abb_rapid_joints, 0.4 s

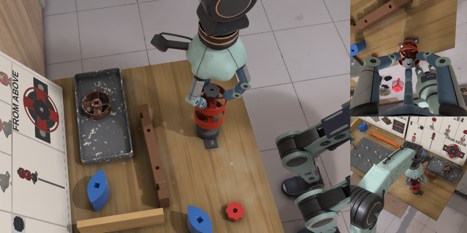R joints -4 8 102 -1 60 147, 432 32 1001, 0 0 -100, -79 -61 0, 40, tips 0 -28 147, 25 14 147, -24 14 146. Torso joints 206. Base. Camera 590 464 1684, -10 -50 -86, -97 22 -1
MoveAbsJ [-4.2,7.8,102.3,-0.8,59.5,147.2], vmax, fine, tool0;
g_MoveTo 39.8;
Set_thumb [0.0,-27.9,146.6];
Set_index [24.5,13.6,146.8];
Set_middle [-24.0,13.8,146.3];
Set_torso [206.1];
Set_base [0.0,0.0,0.0];

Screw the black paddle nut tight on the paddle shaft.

MoveAbsJ [-4.2,7.8,102.2,-0.7,59.7,100.1], vmax, fine, tool0;
g_MoveTo 39.9;
Set_thumb [0.0,-28.4,146.6];
Set_index [24.4,13.4,146.9];
Set_middle [-24.2,13.8,146.3];
